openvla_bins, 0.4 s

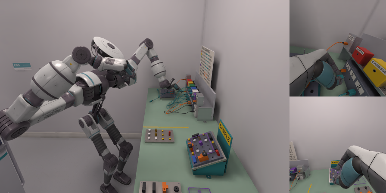R -79 -100 897, 48 52 71, 85 -9 -51, 9, tips 21 37 153, 23 79 155, 9 54 92. L 403 -65 1914, 80 56 20, -6 40 -91, 1, tips 23 -43 153, 24 -72 155, 9 -56 79. Base. Camera 786, -4 -92 -40

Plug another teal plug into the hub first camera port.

128 128 128 128 128 128 20 128 128 128 128 128 128 128 128 128 131 130 128 128 126 127 1 128 128 128 128 128 128 128 128 128 128 128 128
